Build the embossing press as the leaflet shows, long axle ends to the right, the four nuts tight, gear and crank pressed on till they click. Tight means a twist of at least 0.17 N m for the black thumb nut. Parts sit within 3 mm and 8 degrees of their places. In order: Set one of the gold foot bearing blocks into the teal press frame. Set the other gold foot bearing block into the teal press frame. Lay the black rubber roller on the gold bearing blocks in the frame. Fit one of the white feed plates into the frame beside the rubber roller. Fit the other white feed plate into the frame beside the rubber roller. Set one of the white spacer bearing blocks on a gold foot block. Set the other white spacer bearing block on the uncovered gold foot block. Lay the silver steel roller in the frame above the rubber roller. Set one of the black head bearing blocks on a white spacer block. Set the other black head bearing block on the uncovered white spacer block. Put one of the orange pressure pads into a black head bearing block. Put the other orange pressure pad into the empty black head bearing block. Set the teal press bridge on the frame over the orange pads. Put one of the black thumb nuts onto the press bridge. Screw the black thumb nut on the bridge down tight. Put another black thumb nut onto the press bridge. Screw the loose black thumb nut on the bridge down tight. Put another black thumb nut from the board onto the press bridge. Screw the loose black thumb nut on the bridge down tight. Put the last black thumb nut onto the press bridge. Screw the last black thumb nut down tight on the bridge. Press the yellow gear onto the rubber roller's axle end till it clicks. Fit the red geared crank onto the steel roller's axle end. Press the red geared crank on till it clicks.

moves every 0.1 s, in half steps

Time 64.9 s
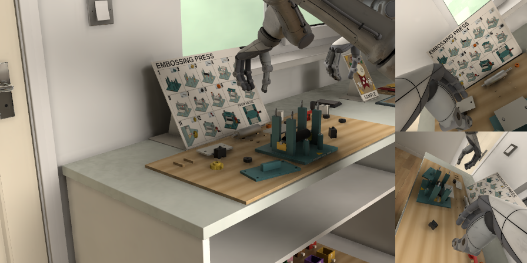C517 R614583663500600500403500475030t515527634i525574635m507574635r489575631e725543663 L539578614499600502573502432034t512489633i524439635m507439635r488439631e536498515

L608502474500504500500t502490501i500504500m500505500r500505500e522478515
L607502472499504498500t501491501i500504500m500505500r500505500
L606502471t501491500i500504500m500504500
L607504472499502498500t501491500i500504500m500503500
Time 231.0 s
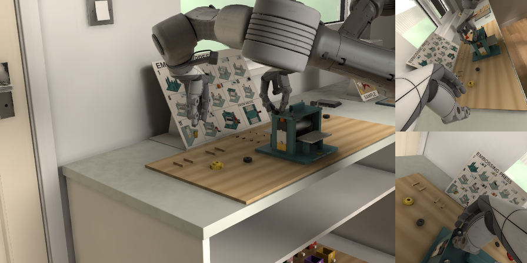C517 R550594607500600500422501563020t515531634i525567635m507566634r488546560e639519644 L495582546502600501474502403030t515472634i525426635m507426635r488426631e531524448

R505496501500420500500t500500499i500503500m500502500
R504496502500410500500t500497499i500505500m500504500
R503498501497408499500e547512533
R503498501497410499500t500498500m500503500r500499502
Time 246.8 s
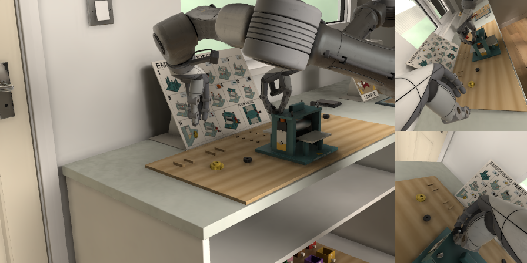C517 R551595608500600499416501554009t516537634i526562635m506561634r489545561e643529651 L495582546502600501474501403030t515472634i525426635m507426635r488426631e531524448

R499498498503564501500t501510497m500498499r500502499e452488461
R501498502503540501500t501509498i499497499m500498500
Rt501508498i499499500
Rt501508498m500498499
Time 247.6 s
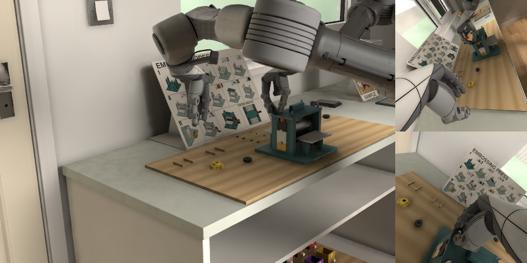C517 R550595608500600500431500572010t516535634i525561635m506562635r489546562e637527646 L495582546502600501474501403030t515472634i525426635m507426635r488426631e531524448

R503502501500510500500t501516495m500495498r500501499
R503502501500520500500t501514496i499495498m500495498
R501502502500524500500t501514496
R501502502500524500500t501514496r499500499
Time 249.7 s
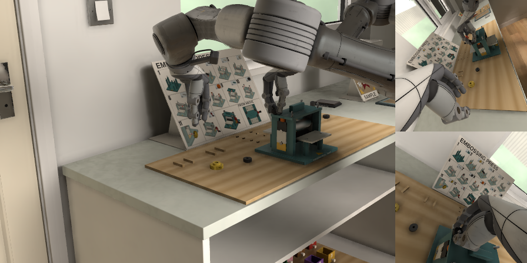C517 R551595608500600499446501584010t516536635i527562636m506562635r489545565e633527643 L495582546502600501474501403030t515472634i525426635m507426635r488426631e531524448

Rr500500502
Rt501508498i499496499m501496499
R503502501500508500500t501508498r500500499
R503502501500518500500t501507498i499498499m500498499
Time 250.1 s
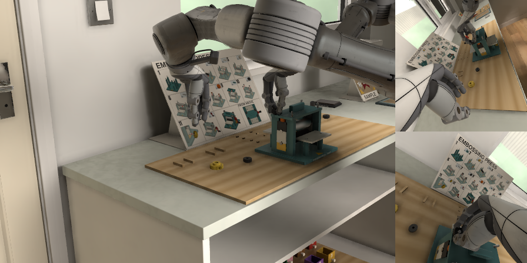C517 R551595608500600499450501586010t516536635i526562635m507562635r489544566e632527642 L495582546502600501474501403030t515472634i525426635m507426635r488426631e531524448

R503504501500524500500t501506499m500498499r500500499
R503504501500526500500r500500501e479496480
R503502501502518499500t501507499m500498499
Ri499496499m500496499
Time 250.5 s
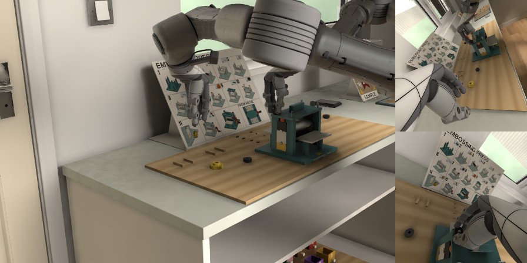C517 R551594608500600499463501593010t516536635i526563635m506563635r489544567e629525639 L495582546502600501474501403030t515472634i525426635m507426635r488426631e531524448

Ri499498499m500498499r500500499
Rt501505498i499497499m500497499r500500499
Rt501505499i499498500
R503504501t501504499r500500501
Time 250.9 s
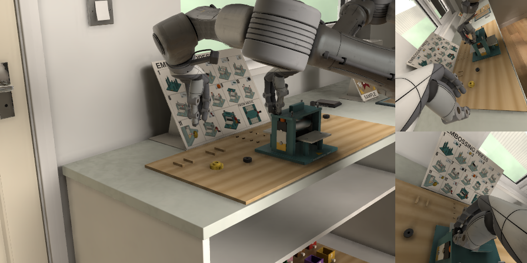C517 R551594608500600499463501593011t516535635i527563636m506562635r489544566e629525639 L495582546502600501474501404030t515472634i525426635m507426635r488426631e531524448

Rt501506499i499498500m500499500r500500502
hold
Rt501505499i499499499
hold
Rm501499499r500500501
hold
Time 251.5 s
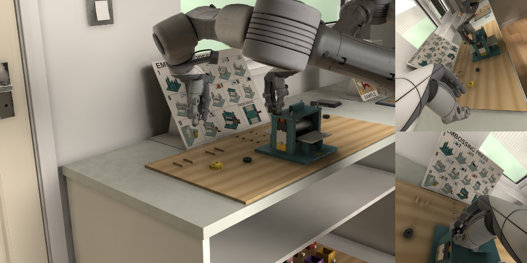C517 R551595608500600499463501593012t516535635i527564636m507563635r489544568e629525639 L495582546502600501474501403030t515472634i525426635m507426635r488426631e531524448

Rr500499502
Rm500499500
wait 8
Rt501504499
hold
hold
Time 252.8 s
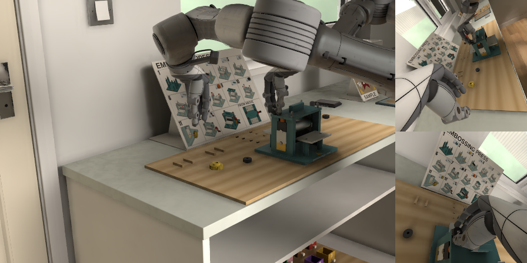C517 R551595608500600499463501593013t516534635i527565636m507563636r489543570e629525639 L495582546502600501474501403030t515472634i525426635m507426635r488426631e531524448

R503504501501510502500t501505499
R503504501501522502500t501507498i499496499m500499499
R502502499500524500500t501508498m500498499r500501499
R502502499502522499500r500501498
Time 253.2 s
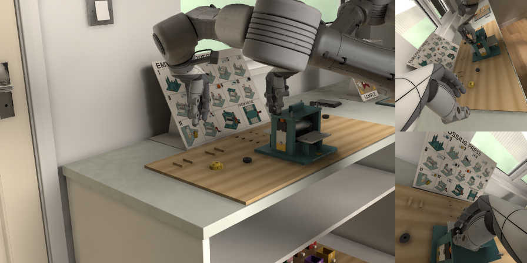C517 R551595608499600499475501597012t516534635i526564636m507562635r489543569e627526637 L495582546501600501474501403030t515472634i525426635m507426635r488426631e531524448

R500502500502514499500t501509498i499496499
Rt501509498r500500497
Rt501509498
Rt501508498
Ri499497499
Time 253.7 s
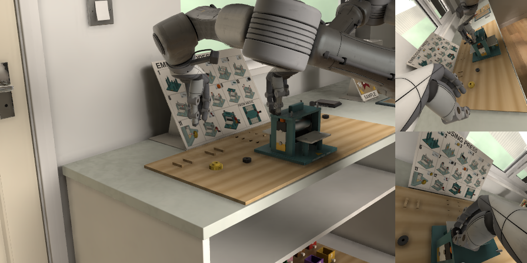C517 R551595608500600499481501598012t516534635i526563635m507561635r489544566e626526636 L495582546502600501474501403030t515472634i525426635m507426635r488426631e531524448

Rt501507499i499498500r500500501
Rt501506499
Rm500501500r500500502
hold
Rr500500502
hold
Ri500498499
Rt501506498r500500501
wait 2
R502502499m500499500
Rt501510498i499496499m500498500r500500499
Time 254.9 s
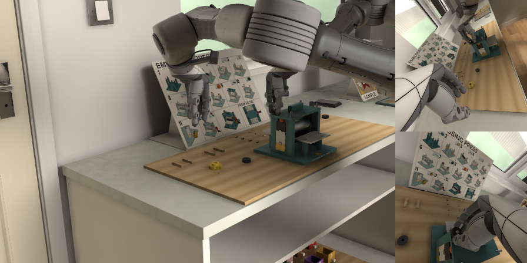C517 R551595608500600499481501598013t516534635i526564636m507562635r489544570e626526636 L495582546502600501474501403030t515472634i525426635m507426635r488426631e531524448

Rt501511497m500497499r500500497
Ri499495499
Rt501509498i499495499m500497499r500500497
Rt501508498m500499500r500501497
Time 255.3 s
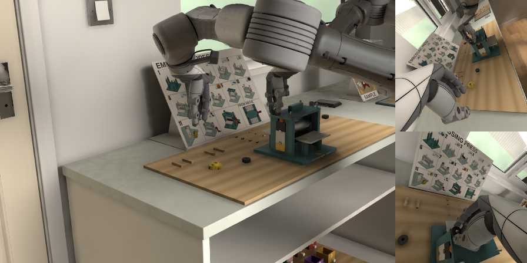C517 R551595608500600499481501598009t516536635i526563636m507559634r489544566e626526636 L495582546502600501474501403030t515472634i525426635m507426635r488426631e531524448

hold
Rt501507498i499496499r500500499
Rt501506499i499497499m500501500r500500501
R500502500501504502500r500499502
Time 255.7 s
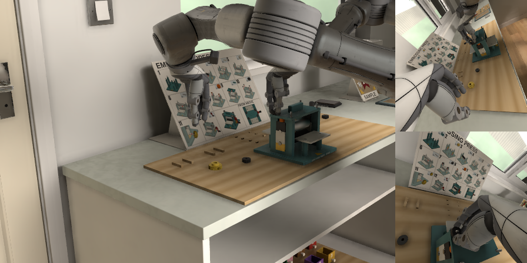C517 R551594608500600499481501598009t516535635i527563636m506559634r489545565e626526636 L495582546502600501474501403030t515472634i525426635m507426635r488426631e530524448

R500502500501514502500t501505499r500499503
R499504498500522500500m500501501r500499503e482486473
R498502497500524500500i499497500e482474464
R498502497500522500500r500500502
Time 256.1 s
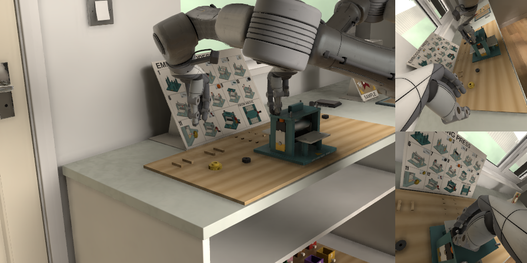C517 R551595608499600499492500600011t516534635i527563636m506560635r489544568e624522632 L495582546501600501474501404030t515472634i525426635m507426635r488426631e530524448

R499502498500514500500
Ri499498499
Rr500500501
hold
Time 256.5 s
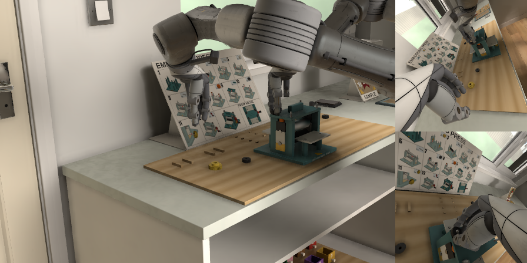C517 R551595608499600499500501600010t516535635i527563636m506560635r489544569e623522630 L495582546501600501474501403030t515472634i525426635m507426635r488426631e531524448

R498502501500502500500t501504499i499500499m500502500
R498500501500508500500t500501500i499503500m500506500r500500501e491492484
R497500499500504500500t499496500i500507500m500510500e495476480
R500498500500478500500t499494499i499509500m500511500r500500501e510476497
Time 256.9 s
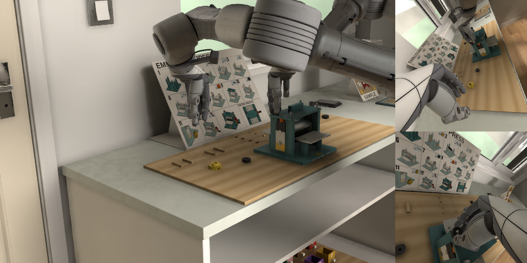C517 R551595608499600499503501600016t516534635i526567636m506565635r489544570e622519628 L495582546502600501474501403030t515472634i525426635m507426635r488426631e530524448

R500498500501450502500
R503498501501426502500e543508554
R504496500500410500500
R504496500498404501500
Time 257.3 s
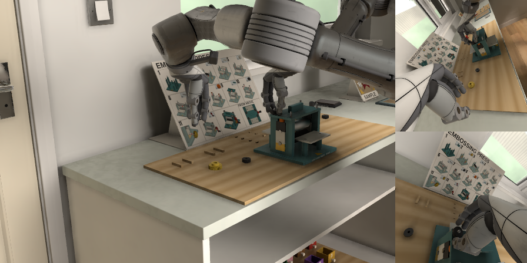C517 R550595607500600500461500592027t515529634i525572636m506573635r489544571e631519638 L495582546502600501474502403030t515472634i525426635m507426635r488426631e531524448

R502496499499404503500
R500494500499404503500e569522562
R501494502498404501500
R504496502498402501500
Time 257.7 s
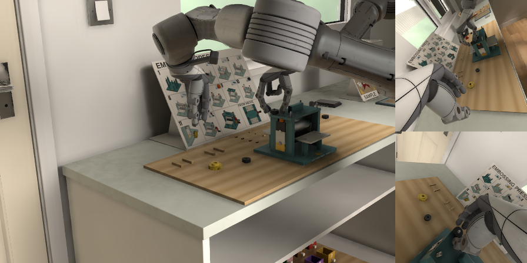C517 R550594607501600500410501544028t515529634i525573636m506573635r489544571e645523650 L495582546502600501474501403030t515472634i525426635m507426635r488426631e531524448

R505498501497408502500e546512531
R503496501497424502500
R500494500498444504500
R500496500498470504500
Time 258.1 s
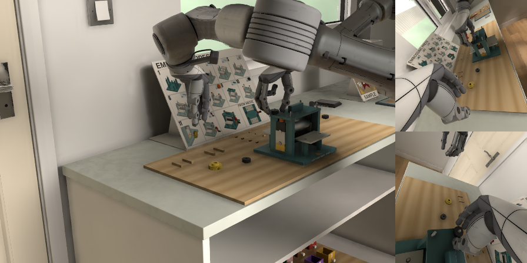C517 R550594607501600500402501483028t515529634i525573636m506573635r489544571e651524654 L495582546502600501474501403030t515472634i525426635m507426635r488426631e531524448

hold
hold
hold
hold
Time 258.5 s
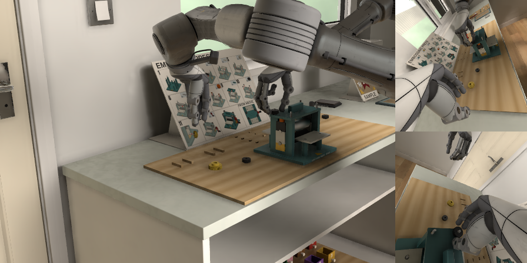C517 R550594607500600499403500475028t515529634i525573636m506573635r489544571e652524655 L495582546502600501474501403030t515472634i525426635m507426635r488426631e531524448

R502498499502500499500i500499500m500499500
R502500496t501503500i500495500m500496500
R502502496t501507500m500492500
Rt501509501i500494500m500495500
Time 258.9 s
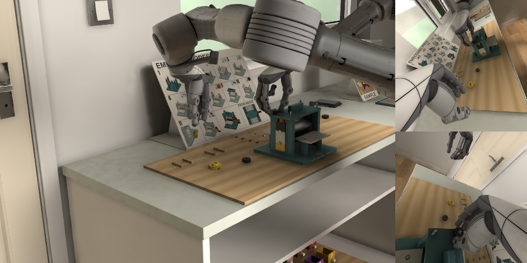C517 R550595606500600500403500475019t516532634i525568636m506568635r489544571e651524654 L495582546502600501474501403030t515472634i525426635m507426635r488426631e531524448

Rt500500501i500494500m500495500
R501500502500504500500t500505499i500495499m500496499
R501500502500526500500t502518494i499489497m500489496r500500498
R503502501500552500500t503525491i498487496m500487495r500500497
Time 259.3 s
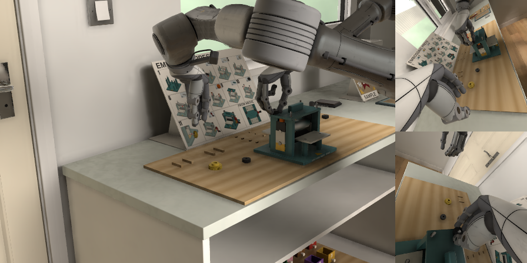C517 R550595607501600500401501488010t516536634i526563635m507562634r489544570e651524654 L495582546502600501474501403030t515472634i525426635m507426635r488426631e531524448

R503500498500576500500t502523491r500500497e473500486
R503500494500594500500t502521492r500500497
R501502490500600500500t501517494i497489496m500496498r500500497e434490455
R498502489500602500500t501514496i497490497m500498499r500500497e425480439
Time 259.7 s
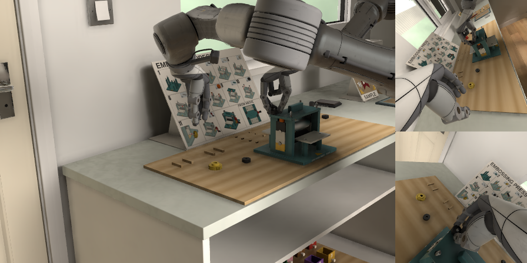C517 R550595608500600498416501554007t516537634i527565636m506556632r489544566e643523649 L495582546501600501474501404030t515472634i525426635m507426635r488426631e531524448

R497500490502604499500t501512497i497491497m500501501r500501497e420480431
R498500492502600499500t501510497i498493497m500501501r500501497e420488426
R496500493503586501500t501509498i498494498m500501501r500501497e434494434
R497500495503566501500t501508498i498495498m500501500r500501498
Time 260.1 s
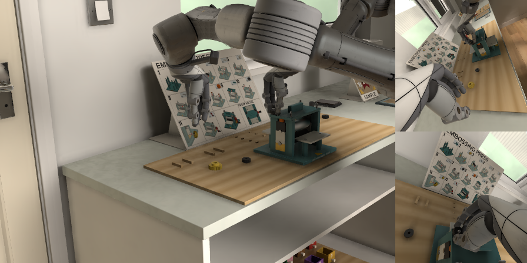C517 R550595607499600499469501595008t516537634i526562635m506560635r489545562e629519636 L495582546502600501474501403030t515472634i525426635m507426635r488426631e531524448

R501500497502538499500
Rt500505499r500500501
Rt500506499m500497499
Rt501507498i499497499m500496499
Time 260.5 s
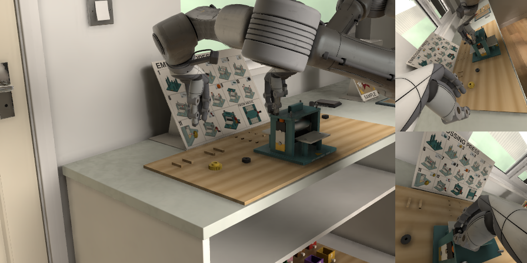C517 R550595607499600499480501598009t516537634i526562635m506562635r489545563e625519632 L495582546502600501474501403030t515472634i525426635m507426635r488426631e531524448

Rt501506498
Rm501497499r500500501
Rt500504499i499497500
Rt500505499r500500501
R503500501500502500500t500504499i500498499m500498499
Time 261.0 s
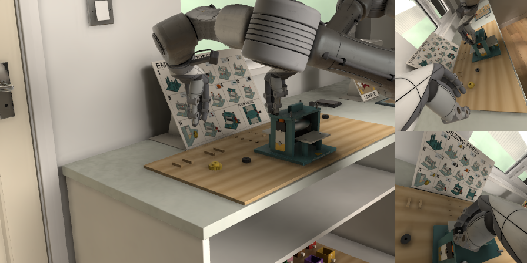C517 R550595607500600499480500598010t516536634i526562636m507562635r489545564e625519632 L495582546502600501474501403030t515472634i525426635m507426635r488426631e531524448

R503498501500506500500t500501500i500500499m499500500
R501496502500510500500t500499500i500501499m500502500r500499501
R503496501500508500500t500499500i499503500m500504500r500499502
Rt500499499i500503500m500504500
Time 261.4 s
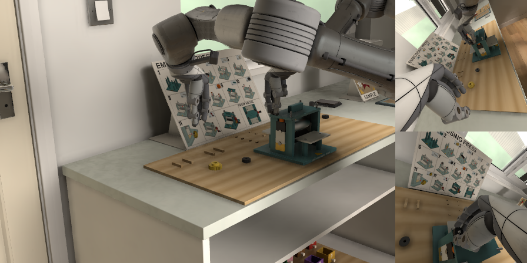C517 R550595607500600499484501599013t516535635i526563635m507563635r489544564e625519631 L495582546502600501474501403030t515472634i525426635m507426635r488426631e531524448

R503498501t500499499i500503500m500503500
Rt500497500i500504500m500504500
Rt499493500i500507500m500507500r500500502
Rt499493500r500500504
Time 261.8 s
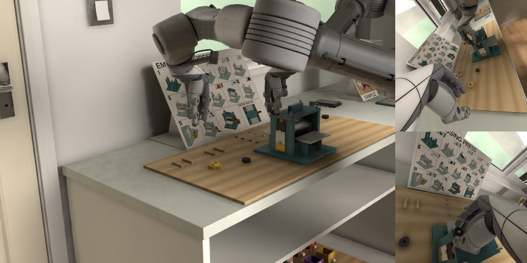C517 R550594607500600499485501599023t515531634i526569635m507569635r489544566e624519631 L495582546502600501474501403030t515472634i525426635m507426635r488426631e531524448

Rt499496500
R502498499500494500500t500501500i500501500m500501500r500499503
R503498501500472500500
R504496500499446503500
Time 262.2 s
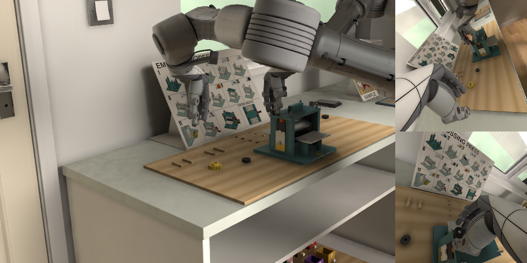C517 R550594607500600499480501598030t515527634i526573635m507573635r489543570e626519633 L495582546502600501474501403030t515472634i525426635m507426635r488426631e531524448

R505496501499422503500r500500501e550506554
R505496501498406501500
R504496500498398501500e571516565
R502498499498398501500
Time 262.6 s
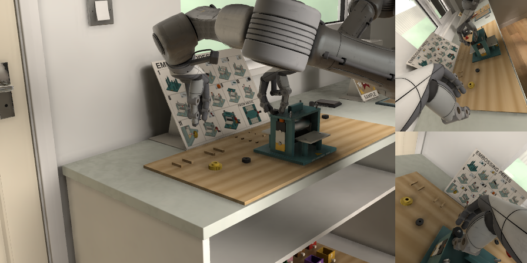C517 R550594607501600499421501562028t515529634i526573635m507573635r489543571e639521645 L495582546502600501474501403030t515472634i525426635m507426635r488426631e531524448

R502496499498398501500
R503494501498398501500
R504496502497404502500e540504525
R504496502497412502500
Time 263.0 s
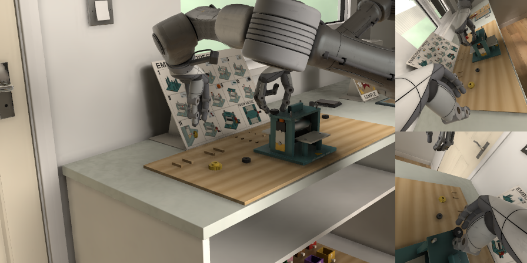C517 R550594606502600500400502491028t515529634i526573635m507573635r489543571e650523653 L495582546502600501474501403030t515472634i525426635m507426635r488426631e531524448

R501496502498418501500
R498498501498420501500e490560515
R500498500497424502500e478608522
R504498500496430500500
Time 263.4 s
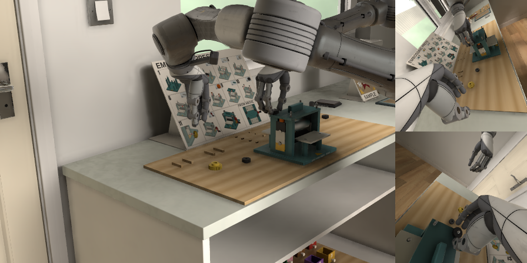C517 R549594606501600501419501442028t515529634i526573635m507573635r489543571e649534656 L495582546502600501474502403030t515472634i525426635m507426635r488426631e531524448

R504496500497440499500
R504496495500466500500
R503498498500488500500
hold
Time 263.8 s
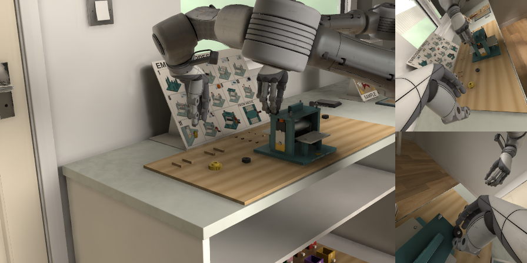C517 R550593606500600500444500417028t515529634i526573635m507573635r489543571e645541656 L495582546502600501474502403030t515472634i525426635m507426635r488426631e531524448

hold
hold
Lt499505501i501493502m500497501r500501500
Lt497517502i501484503m500487502r500515491
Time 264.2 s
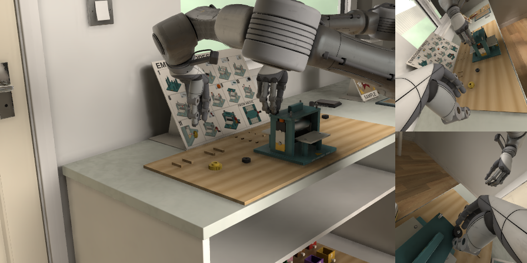C517 R550594606500600500444500417028t515529634i526573635m507573635r489543571e645541656 L495582546502600501474501403035t514474635i525423636m507425636r488427631e531524448

Lt495528501i501470502m500474502r500530470
Lt495531498i500472499m500473501r501527453
Lt497523497i500481497m500474498r501514453
Li500490497r501502471
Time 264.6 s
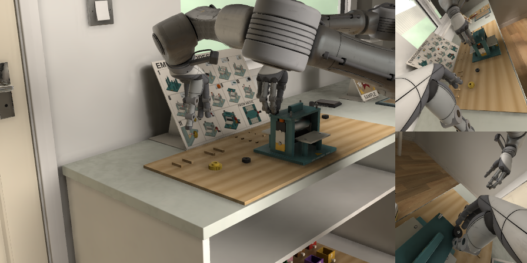C517 R550593606500600500444500417028t515529634i526573635m507573635r489543571e645541656 L495582546502600501474501403099t509508634i526394637m507392637r489457579e531524448

Lr501501490
Lr500500496
R502494499 L505500504500498500500t501496501i500498500m500502500
R502480499 L516510519498488501500t501493501i500502500m500506500
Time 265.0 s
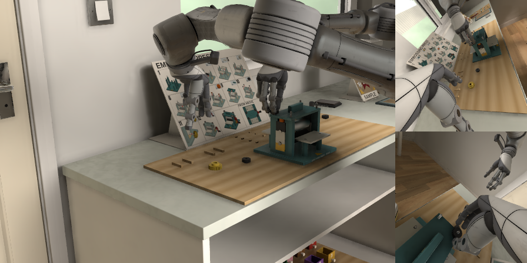C517 R550593606501600500444500417028t515529634i526573635m507573635r489543571e645541656 L495583547502600501476501403103t509508634i526390636m507389635r489457572e531524448

R506462503500502500500 L526522533498478501500t502490501i500506500m500509500
R518446515500506500500 L533530541500470500500t502490500i500509500m500510500
R532442530500510500500 L535536544501466502500t502490500i500510500m500511500
R553460548500516500500 L536540546501466502500t502491500i500510500m500511500
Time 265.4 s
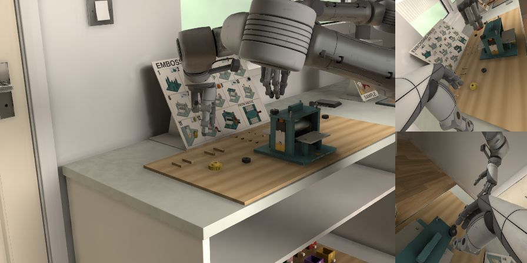C517 R554582611500600500439500421028t515529634i526573635m507573635r489543571e650536657 L502590555501600500498500400078t511495634i526401636m507402635r489457572e530524450

R573482562500522500500e586480533 L538542545503466501500t502490500i500510500m500511500
R581498566499526498500e597482531 L539540547503466501500t502490500i500510500m500511500
R581500564499526498500 L538538549503466501500t502490500i500510500m500511500e480504542
R580500562499524498500 L535540552501466502500t502491500i500510500m500511500
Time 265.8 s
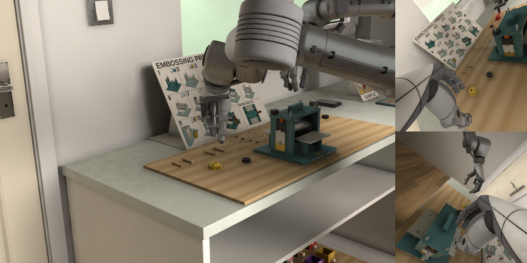C517 R571581625500600499425500434028t515529634i526573635m507573635r489543571e671532664 L509599565501600500524500403053t513483634i526414636m507416635r489457572e526525456

R580500565500524500500 L532542551501466502500t501492500i500505500m500505500
R580504569502524499500 L535542549503464501500t500498500i500505500m500504500
R579504572499524498500e593496504 L538538549503464501500t500498500i500504500
R576500571499524498500e591494498 L537536548503466501500t500497499i500505499m500504499r500500499
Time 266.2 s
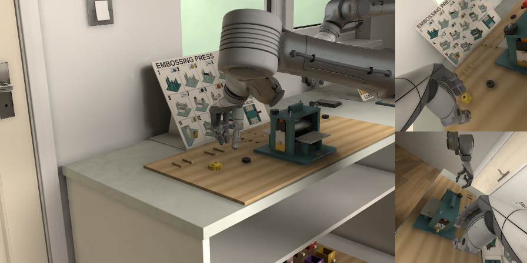C517 R588582640500600499414500449028t515529634i526573635m507573635r489543571e694532666 L516608576501600501549500413042t514479634i526421636m507421635r489457572e520530468

R576498567501526497500e587498493 L533536548503466501500t500499500i500501500m500501500r500499500
R576498562501526497500e583496488 L532538546501466502500t500499500
R574498559500524500500e579494484 L531534545501470502500i500499500
R565498552500520500500 L526526536500476500500m500499500
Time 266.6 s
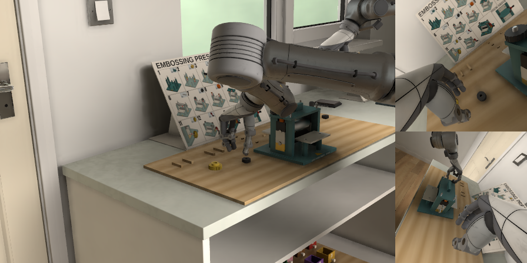C517 R604582654500600499406500466028t515529634i526573635m507573635r489543571e714530663 L523616586500600502568501427039t514477634i526421636m507422635r489456572e516537484

R554498545502518499500 L520518526500482500500r500501500
R539502535501514497500 L512510512
R527506522499508498500
R514504508500504500500
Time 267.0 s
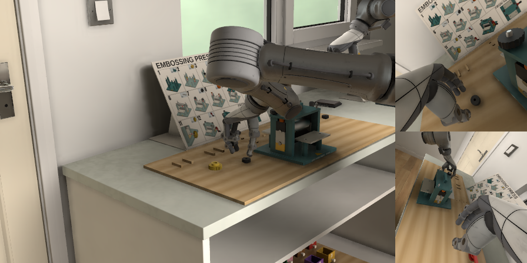C517 R612583661500600499403500474028t515529634i526573635m507573635r489543571e723530661 L525618589500600502573501431040t514477634i526421635m507421635r489457572e515540491

hold
hold
hold
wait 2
R500498496 L498498497
